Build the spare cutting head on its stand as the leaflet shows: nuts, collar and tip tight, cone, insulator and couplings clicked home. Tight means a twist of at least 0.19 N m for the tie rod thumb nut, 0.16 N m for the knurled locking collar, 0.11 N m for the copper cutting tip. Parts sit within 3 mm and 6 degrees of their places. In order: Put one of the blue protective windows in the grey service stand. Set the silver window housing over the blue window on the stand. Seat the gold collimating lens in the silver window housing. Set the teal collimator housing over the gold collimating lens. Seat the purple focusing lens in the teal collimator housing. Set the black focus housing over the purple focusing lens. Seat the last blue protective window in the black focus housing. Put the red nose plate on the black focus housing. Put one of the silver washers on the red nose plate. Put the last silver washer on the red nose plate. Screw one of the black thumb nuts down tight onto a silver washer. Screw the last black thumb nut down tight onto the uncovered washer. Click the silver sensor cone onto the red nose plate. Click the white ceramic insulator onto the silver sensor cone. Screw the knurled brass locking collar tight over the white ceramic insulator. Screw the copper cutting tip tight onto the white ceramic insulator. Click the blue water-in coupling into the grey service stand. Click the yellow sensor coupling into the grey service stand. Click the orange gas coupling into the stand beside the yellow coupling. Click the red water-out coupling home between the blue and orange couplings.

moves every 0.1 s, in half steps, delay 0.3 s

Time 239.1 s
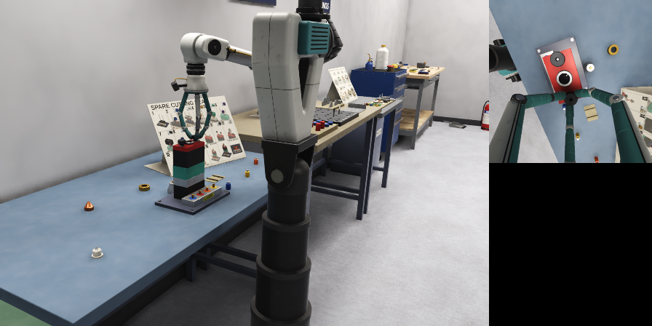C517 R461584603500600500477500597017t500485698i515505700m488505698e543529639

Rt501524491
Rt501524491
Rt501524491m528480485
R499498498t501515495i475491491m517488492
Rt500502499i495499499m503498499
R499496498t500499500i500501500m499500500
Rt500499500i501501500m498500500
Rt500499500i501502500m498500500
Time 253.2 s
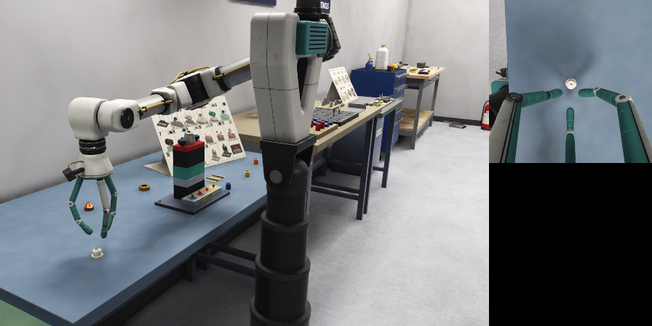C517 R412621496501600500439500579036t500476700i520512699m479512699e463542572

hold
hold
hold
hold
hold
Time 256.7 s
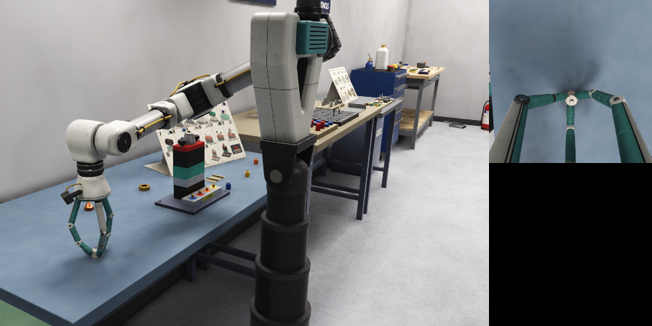C517 R411633494500600500438500578016t500488699i513508700m487508699e465548567

R530424561499474498500e504456581
R540418583499466498500
R545418596501462497500i485492494m513492495
R549420605502462499500t500511496i483491493m514491494
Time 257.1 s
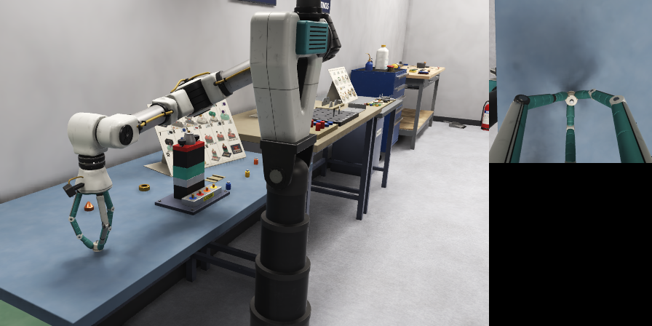C517 R412628496500600500435500576016t500488699i513508700m487508699e465546571

R550424607502460499500t500513495i482490492m516490493
R551426609502460499500i481489492m517490493e547446610
R551426609501460497500e554444607
R552426611501460497500i482489493e559442603
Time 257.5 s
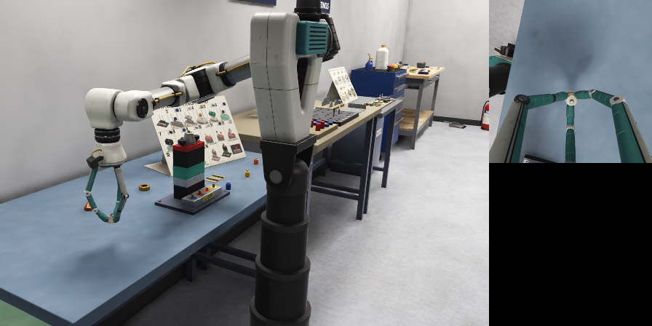C517 R418615510500600500421500562016t500488699i513508700m487507699e468538588

R552428611501460497500m518491493e569444601
R552430611501460497500t500511497i485490494m515492494e573444595
R551428609501460497500t500512496i483489493m517491493
R551428609501460497500t500511497i484490494m515492494
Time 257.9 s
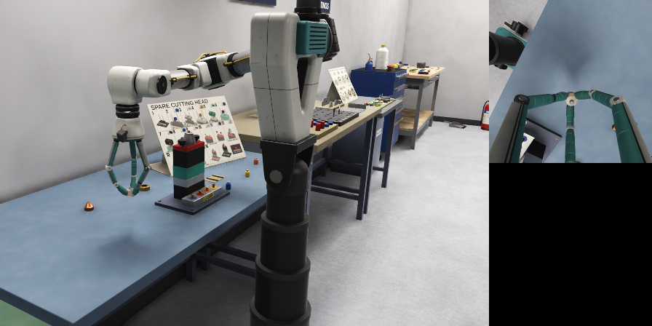C517 R426603529499600500409499542015t500488699i513508699m487507699e476530606

R553428608501460497500t500510497i485492495m513493495
R551428609502460499500
R552428611502460499500t500509497i486492495m512493496
R552428611502460499500
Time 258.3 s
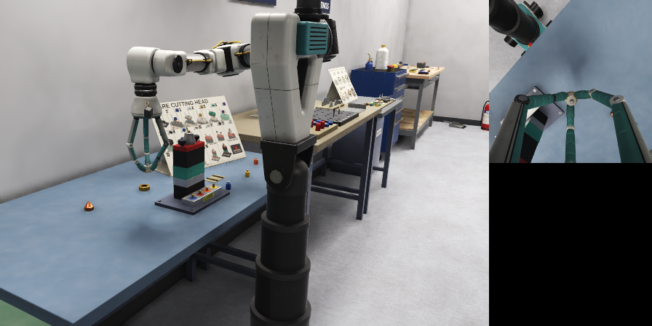C517 R434592547500600500402500521015t500488699i513508699m487507699e489521621

R553430610501460497500
R553434608501460497500
R553442608501462497500e610462540
R549458601500466500500e607470531
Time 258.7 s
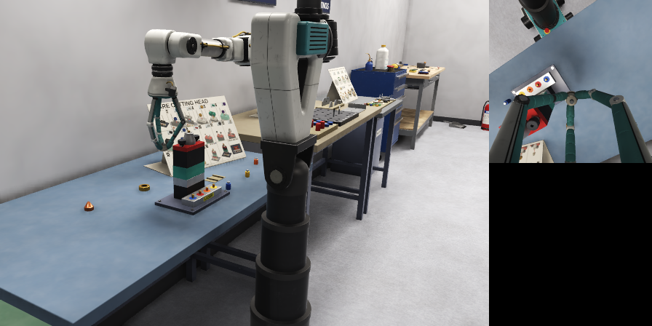C517 R443580566499600500400499498016t500488699i513508700m487507699e505513632

R545472590500470500500
R535492572500476500500
R525506553502480499500
R515510530
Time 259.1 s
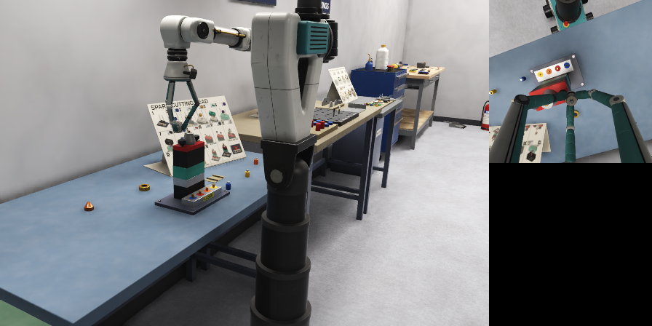C517 R451571583500600500403500477016t500488699i513508700m487507699e523507639

hold
R503500503
hold
hold
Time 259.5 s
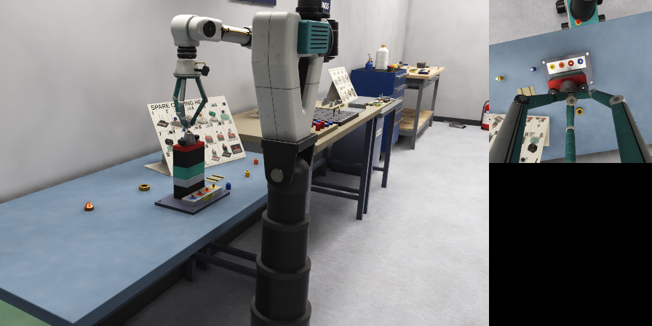C517 R456571594500600500406500465016t500488699i513508700m487507699e533507642

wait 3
R500496496
hold
hold
R500500496t500513495i480489491m519490492
R502504495t500516494i477487489m522488490
R506508493i476487489
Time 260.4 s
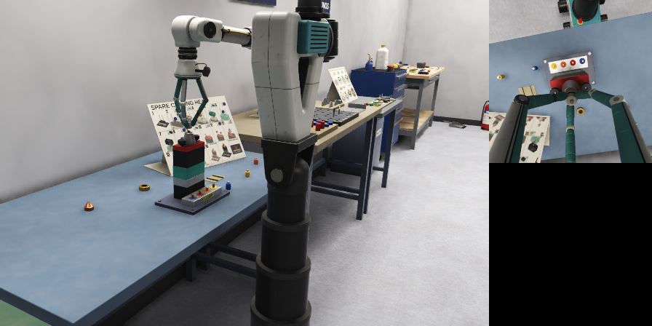C517 R456571594500600500406500465016t500488699i513508700m487507699e534507642

R507510495m522488490
R505512496
R503514497
R501514497
R501514497
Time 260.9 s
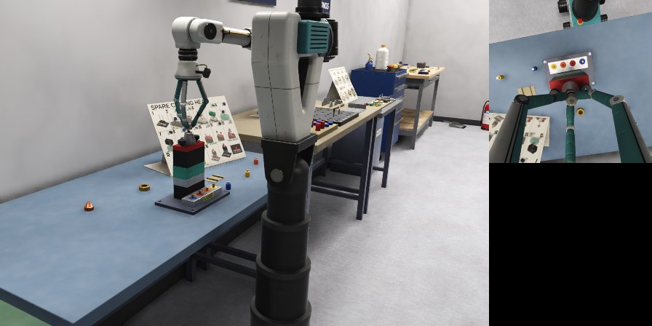C517 R456573594500600500406500465015t500488699i513508699m487507699e534507642

R500514496t500518493i474485488m526487488
R500514496t500517494i476486490m524488490
R500516496t500520493i473485488m527487488
R501516497t500522491i470483486m530485486
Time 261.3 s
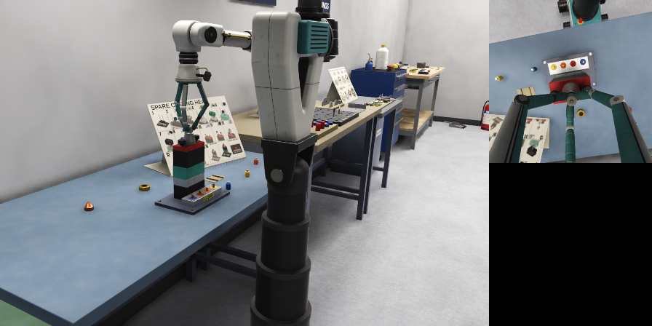C517 R457575594500600500406500465015t500488699i512508699m487507699e534509642

Rt500524491i469482485m531485486
R500514496t500525490m530484486
hold
hold
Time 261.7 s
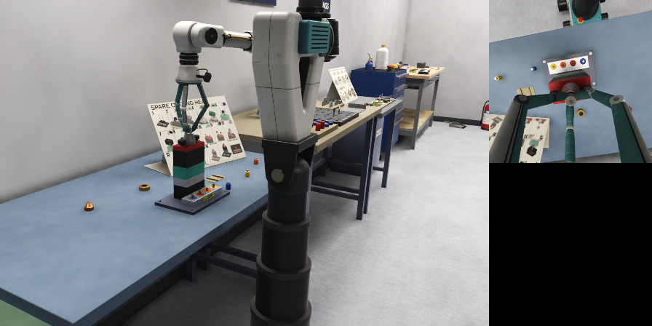C517 R457575594499600501406500465014t500488699i512507699m487506698e534509642

R500502496
R500494496t500518493i477487490m522488491
R500492496t500506498i492495497m508496497
R500492496t500499500i501500500m499500500
Rt500499500m499501500
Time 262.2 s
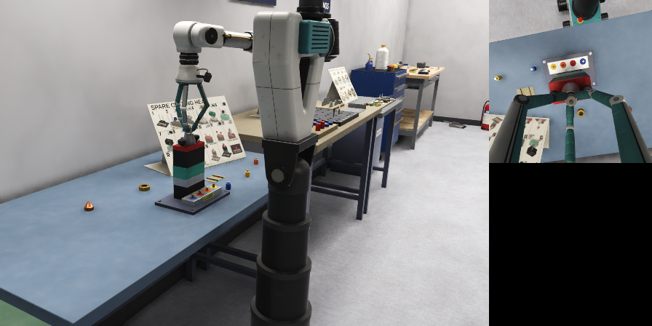C517 R457575594499600500406500465014t500488699i512507699m487506698e534509642

Rt500498500i502501500m499501500
Rt500498500i502501500m499501500
Rt500494500i505503500m496503500
Rt500494500m496503500
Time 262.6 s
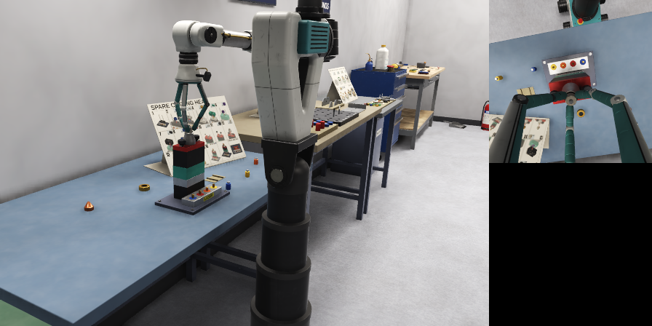C517 R457575594500600500406500465019t500486699i514508699m485507699e534509642

Rt500495500
hold
R501494497
R501476497
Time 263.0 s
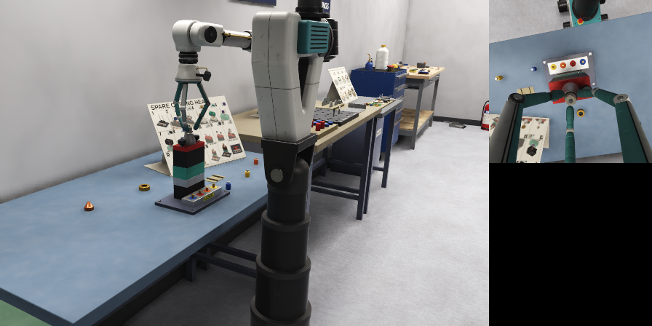C517 R457575594500600500406500465030t500479699i519511699m481510699e534509642

R499454498500498500500t500496500i503502500m497502500
R486444504500492500500t500491500i508505500m493505500
R470450511500482500500t500490500i508505500m492505500
R446474521499472498500
R430502530499462498500e457500492
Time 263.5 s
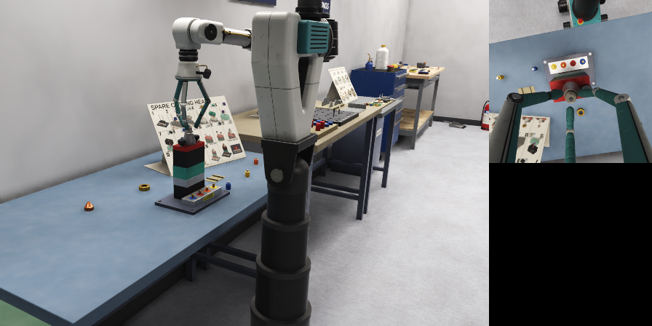C517 R457572594500600500406500465033t500477699i520511699m480511699e534507642

R422534531500456500500
R424558530500454500500
R429576528501452502500
R435586526501450502500
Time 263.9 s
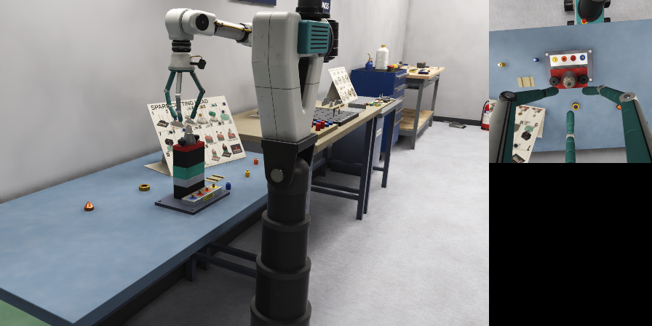C517 R450567597500600500412500453052t500467699i528516699m472516699e529505641

R439592524501450502500
R442594522501450502500
R444596522501450502500
R446596521501450502500e464534483
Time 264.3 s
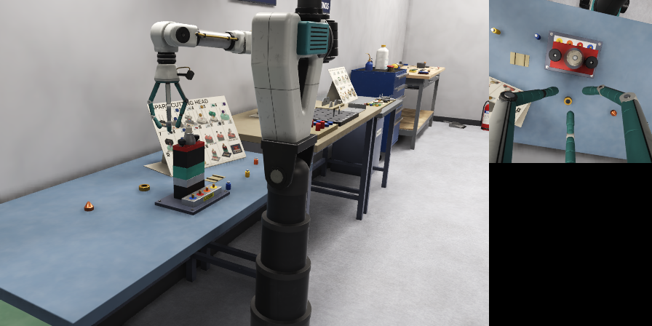C517 R437578603501600499428500431052t500467699i528516699m472516699e521510639

R448598520503450501500
R450598519503450503500
R451600519501450502500
R454600520501450502500
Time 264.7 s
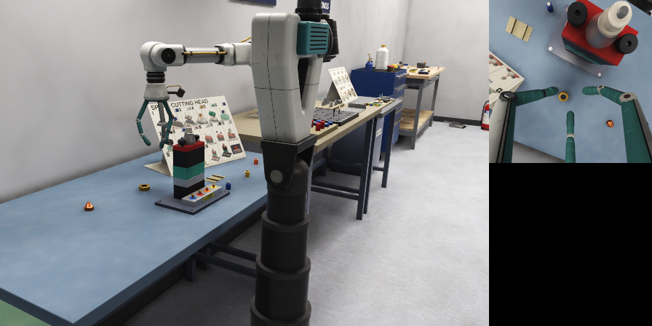C517 R428593607501600499450500414052t500467699i528516699m472516699e514517636

R457596516501452502500
R462590514502456504500
R472578510501464502500
R479560507501470502500
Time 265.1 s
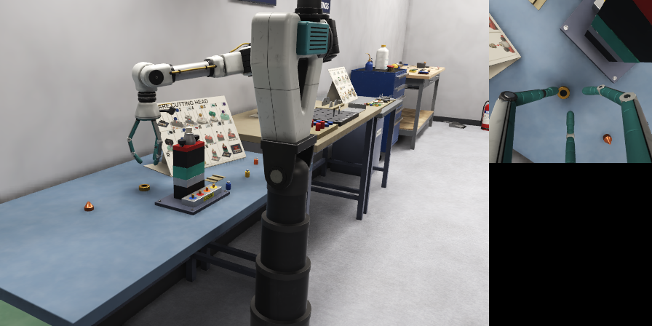C517 R420610610501600499476500403052t500467699i528516699m472516699e507523632

R488538503
hold
hold
hold
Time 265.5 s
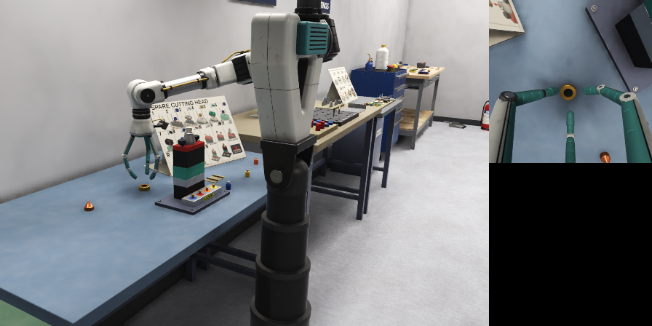C517 R414624612501600499498499400052t500467699i528516699m472516699e502529627

hold
R504516498
R504532500
R504542498e496516491
